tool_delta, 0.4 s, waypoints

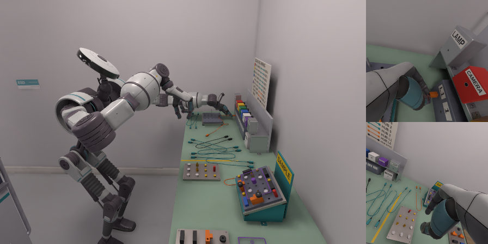R -10 423 1060, 0 100 0, 97 0 -26, 13, tips 22 35 153, 23 81 155, 8 54 93. L 410 736 1821, 73 63 -28, -5 -35 -93, 0, tips 20 -51 152, 24 -73 155, 9 -56 79. Base. Camera 786, -1 40 92, 100 4 0

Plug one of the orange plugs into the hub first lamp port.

R500501501500500500501t500500500i500500500m500500500 L500501501499500501507t501514501i499494500m500501509 B500500500
